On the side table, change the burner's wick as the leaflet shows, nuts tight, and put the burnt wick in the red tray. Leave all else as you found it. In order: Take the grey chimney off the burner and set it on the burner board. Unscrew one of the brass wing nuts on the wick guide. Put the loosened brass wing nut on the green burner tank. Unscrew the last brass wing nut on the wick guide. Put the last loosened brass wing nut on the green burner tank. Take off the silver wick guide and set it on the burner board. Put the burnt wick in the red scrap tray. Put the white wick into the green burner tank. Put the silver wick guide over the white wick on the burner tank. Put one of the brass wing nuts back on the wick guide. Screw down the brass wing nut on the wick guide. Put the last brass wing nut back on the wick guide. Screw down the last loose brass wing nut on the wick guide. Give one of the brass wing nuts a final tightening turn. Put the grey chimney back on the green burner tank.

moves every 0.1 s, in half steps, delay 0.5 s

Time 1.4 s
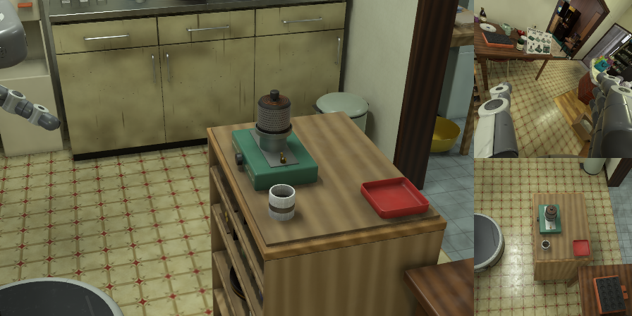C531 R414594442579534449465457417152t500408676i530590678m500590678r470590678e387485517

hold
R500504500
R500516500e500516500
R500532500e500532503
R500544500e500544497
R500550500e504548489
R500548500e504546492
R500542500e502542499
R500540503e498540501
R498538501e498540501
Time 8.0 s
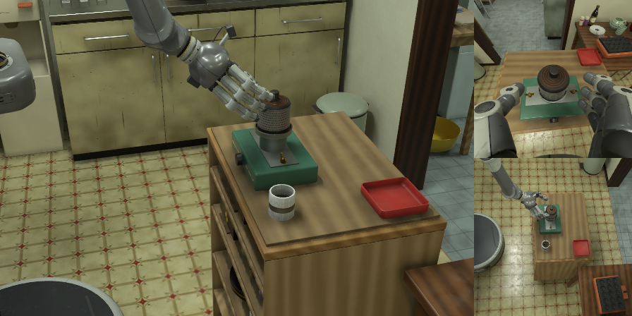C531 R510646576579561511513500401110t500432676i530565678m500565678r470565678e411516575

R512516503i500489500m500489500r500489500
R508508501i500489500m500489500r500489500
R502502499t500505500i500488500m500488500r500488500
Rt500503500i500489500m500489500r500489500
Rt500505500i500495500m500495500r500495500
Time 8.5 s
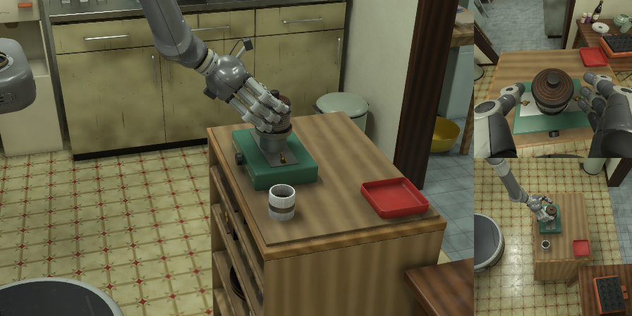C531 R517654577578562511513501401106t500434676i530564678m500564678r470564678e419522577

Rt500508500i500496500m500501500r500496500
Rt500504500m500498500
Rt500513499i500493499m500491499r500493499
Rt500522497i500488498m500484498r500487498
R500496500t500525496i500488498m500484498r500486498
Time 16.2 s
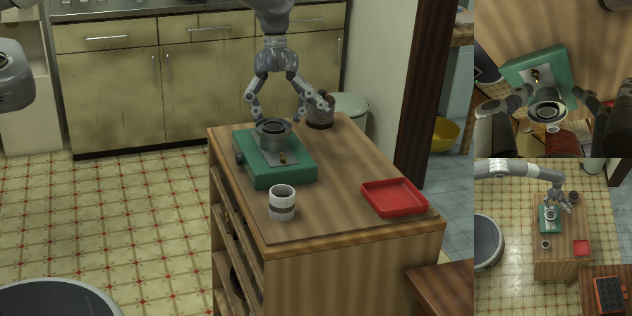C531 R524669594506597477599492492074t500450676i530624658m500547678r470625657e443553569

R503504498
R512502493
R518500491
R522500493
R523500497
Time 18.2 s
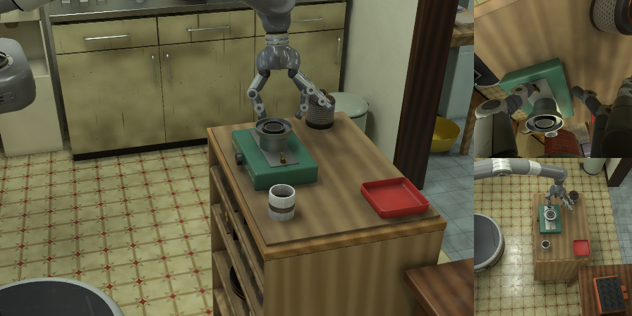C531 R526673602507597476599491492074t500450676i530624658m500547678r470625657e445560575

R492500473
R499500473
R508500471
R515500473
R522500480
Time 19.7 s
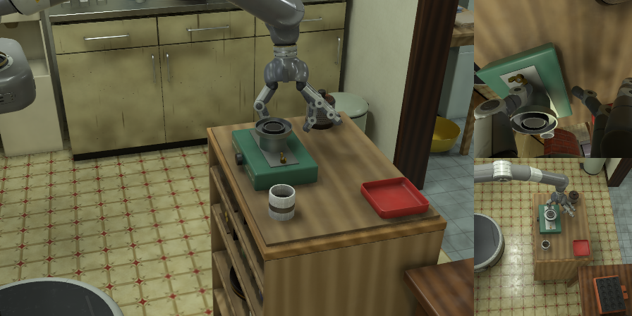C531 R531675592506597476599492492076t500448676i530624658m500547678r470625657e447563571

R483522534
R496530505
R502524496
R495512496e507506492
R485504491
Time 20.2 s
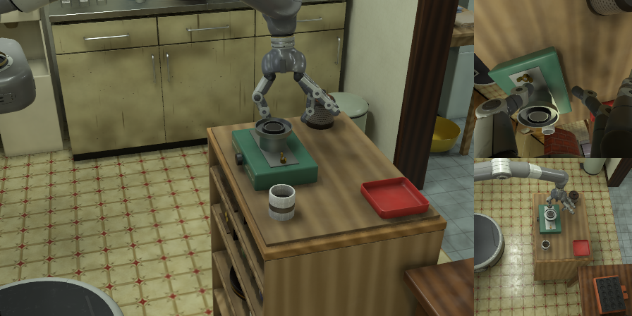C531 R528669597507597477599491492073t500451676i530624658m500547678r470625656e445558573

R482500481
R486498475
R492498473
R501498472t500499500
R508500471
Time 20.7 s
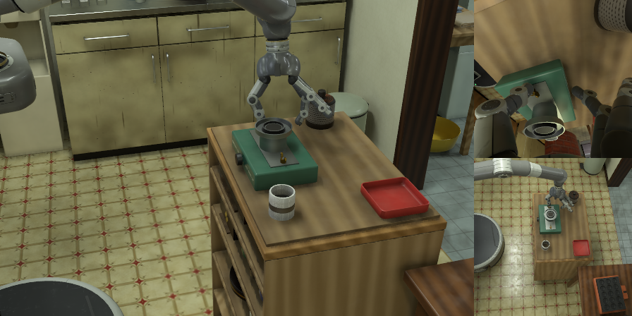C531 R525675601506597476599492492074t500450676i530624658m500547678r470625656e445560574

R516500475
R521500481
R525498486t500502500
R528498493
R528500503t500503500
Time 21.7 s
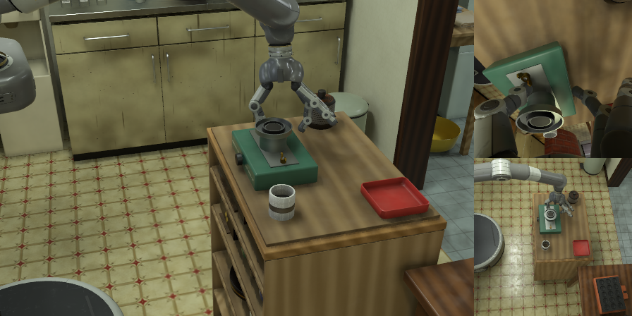C531 R528675591506597476599492492077t500447676i530624658m500547678r470625656e446560569

R472480555t500499500
R472500562
R485524532e503514513
R498530504
R502522496
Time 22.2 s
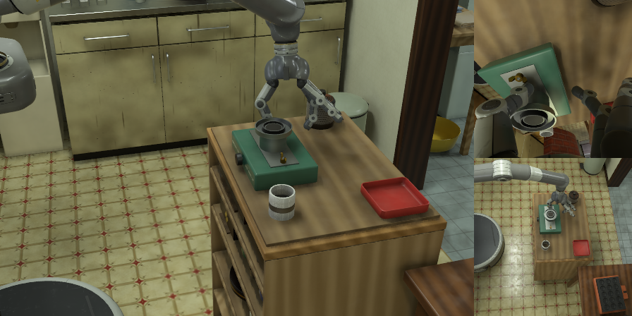C531 R530671592507597476599491492073t500451676i530624658m500547678r470625656e445559571

R495510496
R484504489
R482500481
R486498475
R492500473
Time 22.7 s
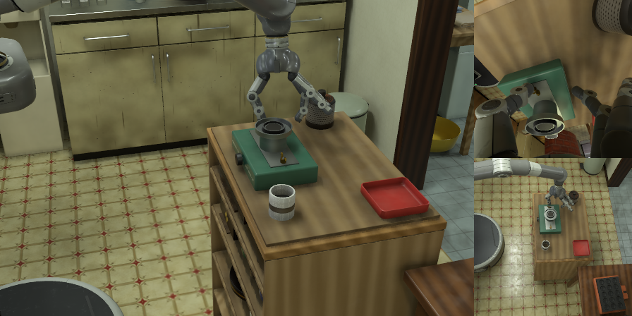C531 R526674601506597476599491492074t500450676i530624658m500547678r470625656e445561575

R499500473t500499500
R508500471
R516498475
R521498481
R526500488
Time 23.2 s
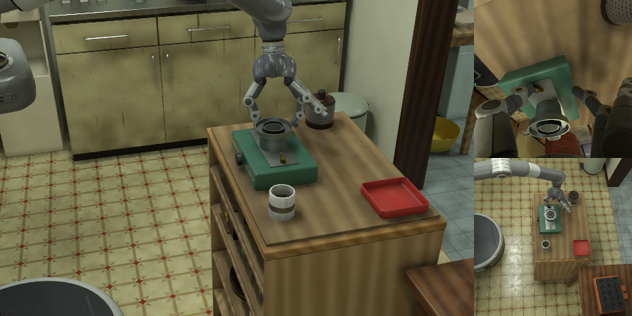C531 R523675598507597477599491492074t500450676i530624658m500547678r470625656e444557571

R528500496t500502500
R528500503t500503500
R522500508
Rt500504500
hold
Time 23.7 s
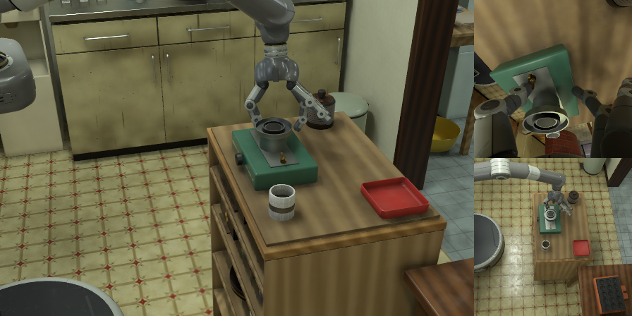C531 R525675592506597477599492492077t500448676i530624658m500547678r470625656e445557569

Rt500504499
hold
hold
hold
R497482500
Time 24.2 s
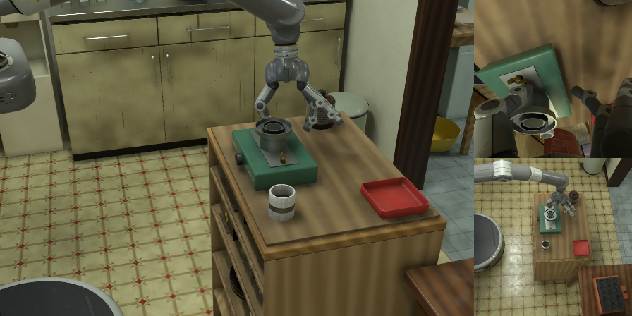C531 R531675592506597476599492492076t500448676i530624658m500547678r470625656e446563571

R494466505t500500501
R480470536t500499501
R470490562t500498501e494492525
R478512550t500498500
R492528516
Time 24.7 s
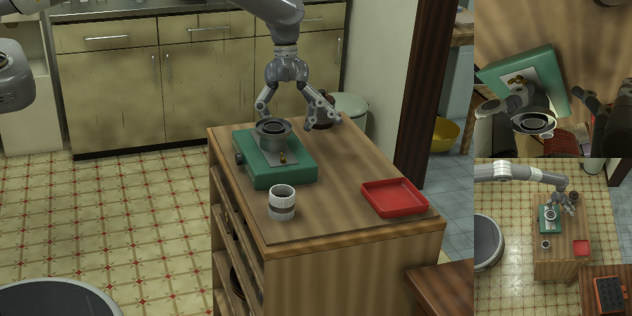C531 R530674592506597476599491492072t500452675i530624658m500547678r470625657e446561571

R500528497
R499518496
R489506493
R482502486
R486498478
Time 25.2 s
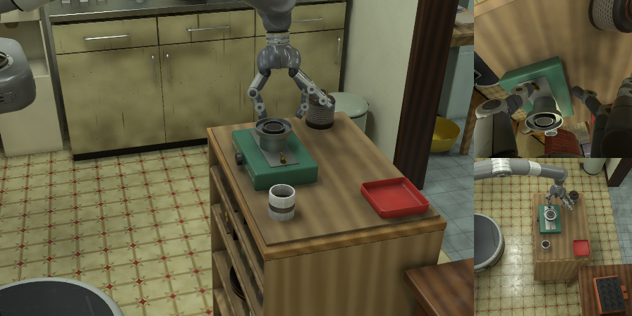C531 R526670602507597476599491492074t500451676i530624658m500547678r470625656e444559574

R489498476
R495500474
R502500470
R512500473
R518500478
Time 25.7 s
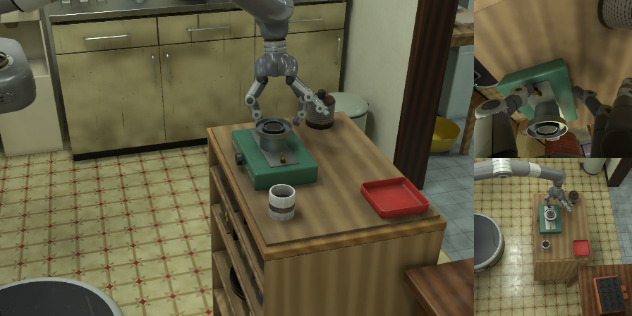C531 R523675600507597477599491492074t500450676i530624658m500547678r470625657e444558573

R523500484
R527498489t500502500
R527498499t500503500
R526500508
R516500508t500504500
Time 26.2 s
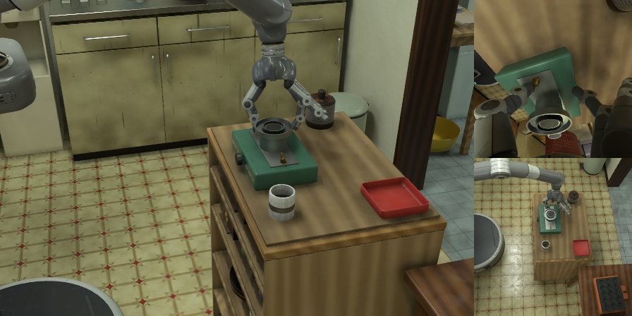C531 R524675593506597477599492492076t500448676i530624658m500547678r470625657e445557569

R505498504t500504500
R498482501t500504500
R494466505
R480472536t500501500
R469490565t500499500
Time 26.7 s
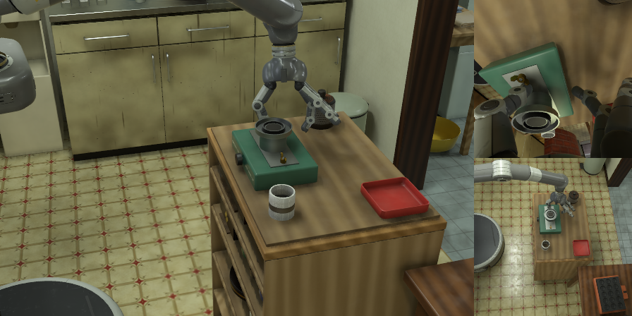C531 R530674592506597476599492492076t500448676i530624658m500547678r470625656e446562570

R477514551t500498500
R491528517e506518505
R500526497
R501516494
R489508493
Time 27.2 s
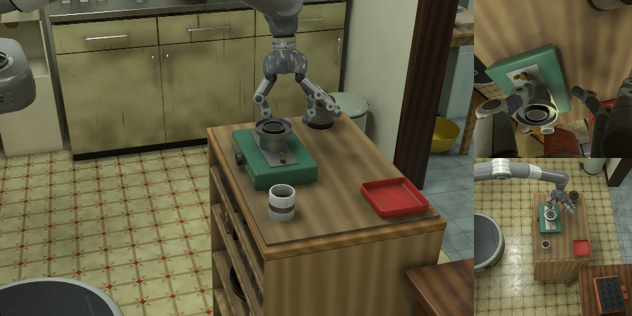C531 R529669595507597477599491492073t500452676i530624658m500547678r470625656e445558572

R482504486
R486498478
R489498476
R495500474
R502498470
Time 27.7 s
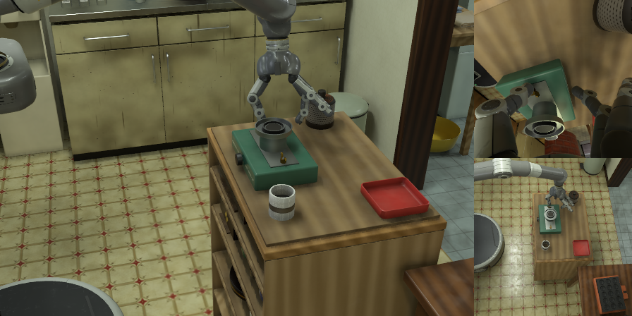C531 R526674601506597476599491492074t500450676i530624658m500547678r470625656e445560574

R512498473
R518500478
R523500484
R527500489t500502500
R527500499
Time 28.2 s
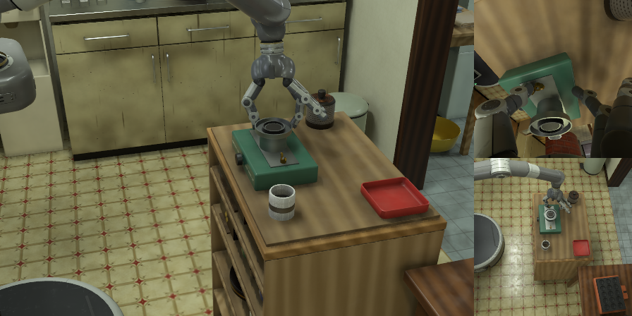C531 R522675596506597477599491491075t500449676i530624658m500547678r470625657e444556570

R526500508t500503500
R516500508t500504500
R505498504
R498482501t500504500
R492466506
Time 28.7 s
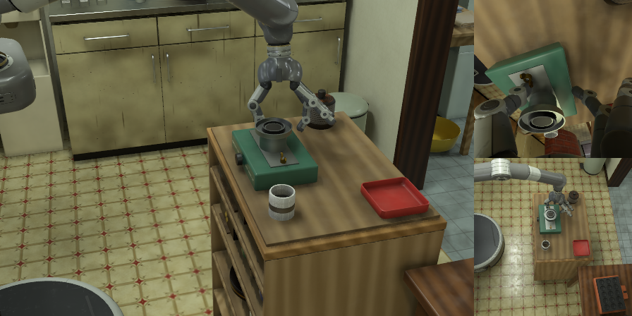C531 R528674591506597476599492492077t500448676i530624658m500547678r470625657e446560570

R480472536t500501500
R469488565t500499500
R478514550
R492528516
R500526497t500499500e508518497
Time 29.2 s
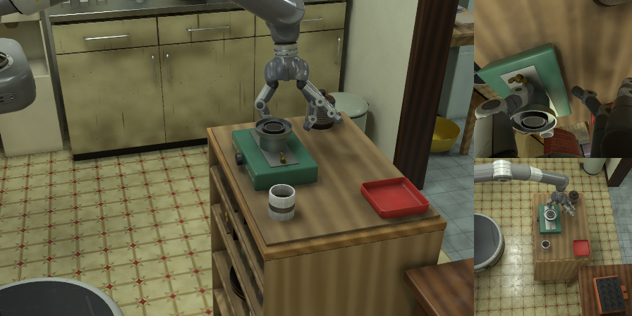C531 R531673592506597476599491492074t500450676i530624658m500547678r470625657e446561570

R498516497e507510492
R489508493
R483502485t500499500
R486498478
R489498476
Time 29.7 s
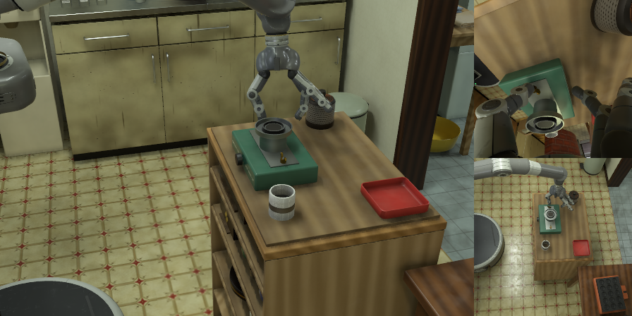C531 R526673602506597476599491492073t500451676i530624658m500547678r470625657e445560575

R495500474
R502500470t500499500
R512500473
R518500478
R523500484
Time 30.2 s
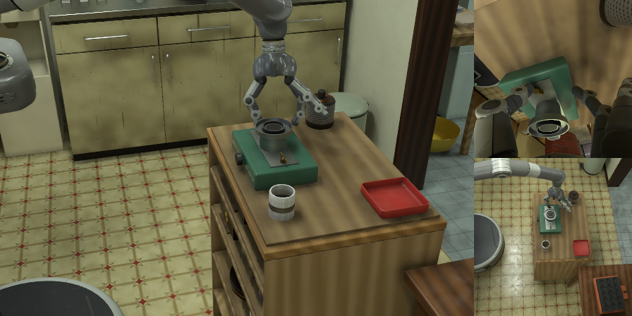C531 R523674599507597477599491492074t500451676i530624658m500547678r470625656e444558573

R527500489t500502500
R527500499
R526500508t500503500
R516500508t500504500
R505498504
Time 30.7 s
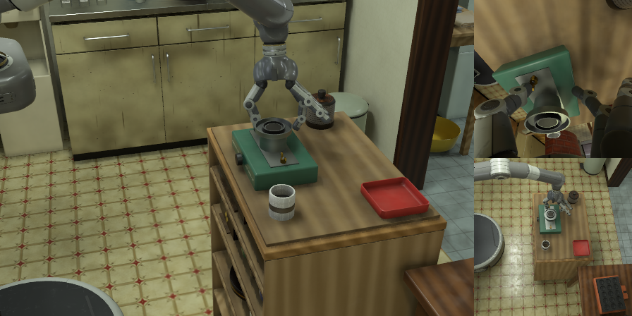C531 R524674593506597477599492492076t500448676i530624658m500547678r470625657e445557569

R498480501t500504500
R494466505
R480472536
R469490565t500499500
R477514551
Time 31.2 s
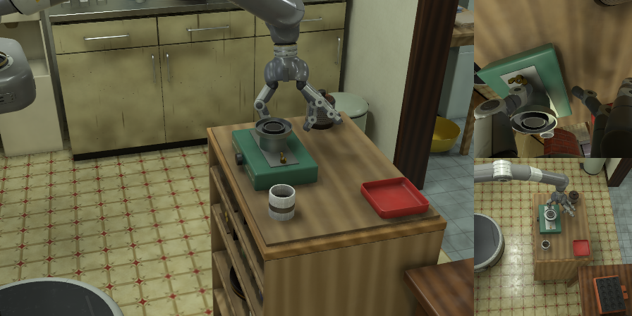C531 R530674592506597476599492492076t500448676i530624658m500547678r470625657e446562571

R491528517
R500526497
R500516497e506512495
R500508503e505508494
hold
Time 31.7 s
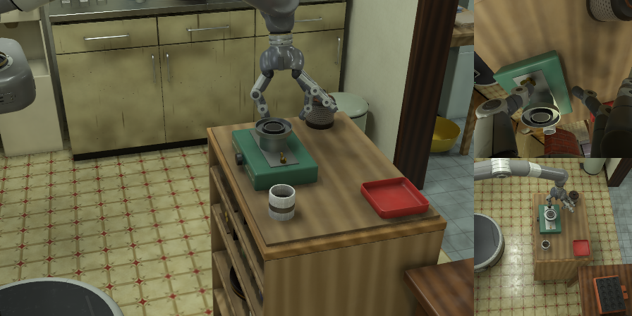C531 R527669600507597477599491492073t500451676i530624658m500547678r470625656e444558574

R500500497
hold
hold
hold
R491500492
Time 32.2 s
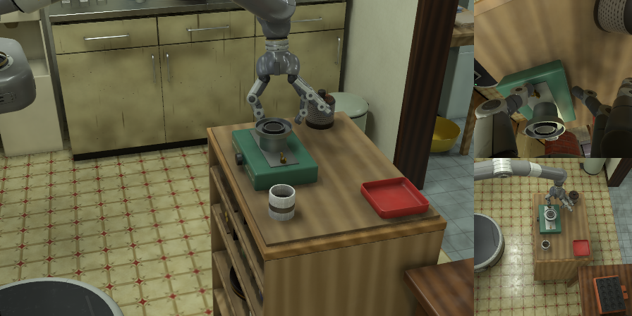C531 R526674602506597476599491492074t500450676i530624658m500547678r470625656e445561575

R482500484
R483498478
R487498477
R495500474t500499500
R503500472
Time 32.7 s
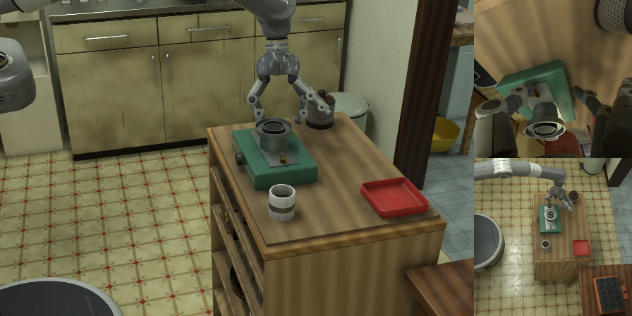C531 R525674602506597476599491492074t500450676i530624658m500547678r470625656e445561575

R513500475
R518500478
R523500484
R527498492
R528500501
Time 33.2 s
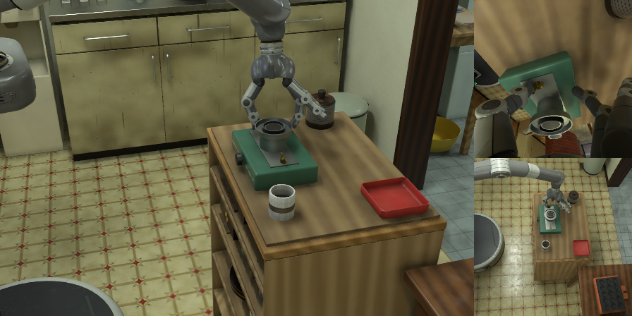C531 R522674595507597477599491491075t500449676i530624658m500547678r470625656e444556570

R526500508t500503500
hold
R504496505t500504500
R498482501t500504499
R494468505
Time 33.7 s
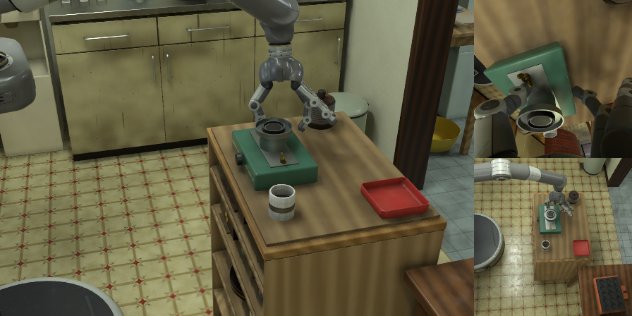C531 R528674592506597477599492492077t500447676i530624658m500547678r470625656e445559569

R480472536
R469488565t500499500
R477514551
R492528519
R500526497e509520495
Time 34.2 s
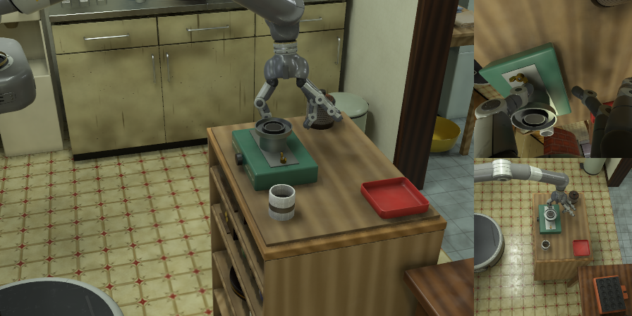C531 R530672592507597476599491492074t500451676i530624658m500547678r470625656e446561570

R499518496
R491508492
R483502485
R484498479
R486498475
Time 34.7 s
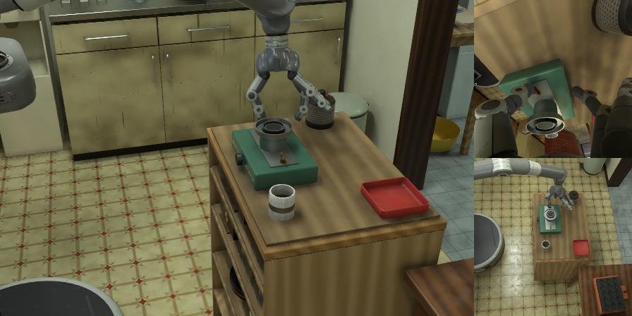C531 R526673602506597476599491492073t500451675i530624658m500547678r470625656e444559576

R495500474t500499501
R503500472t500498501
R512500473
R518500478
R523500484t500501500
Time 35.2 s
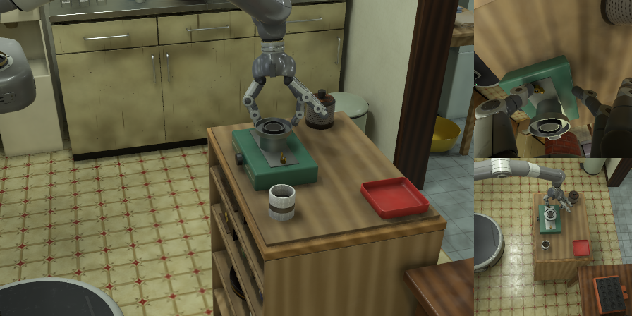C531 R522674598507597477599491492073t500451675i530624658m500547678r470625656e444556572

R527500492t500502500
R527498499t500503499
R525500506t500504499
R516500508
R506498505t500504500
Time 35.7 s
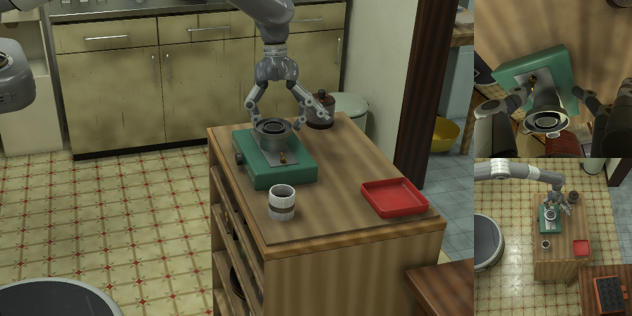C531 R525674592506597477599492492077t500447676i530624658m500547678r470625657e444557569

R498482501
R494466505t500503500
R480472536
R469488565t500499500
R477512551
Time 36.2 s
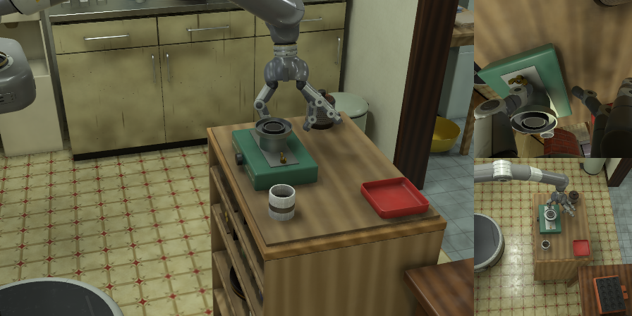C531 R530674592506597476599492492075t500449676i530624658m500547678r470625656e446562571

R491528517
R500528497
R499518496
R491506495e502496486
R483500485
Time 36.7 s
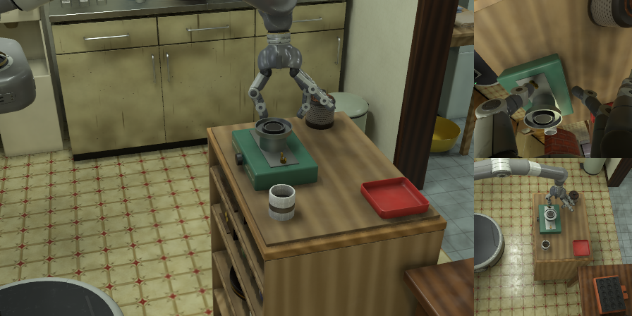C531 R525670602507597476599491492073t500451676i530624658m500547678r470625656e444558575

R484498477
R488500474
R495500474
R505498474
R513500477
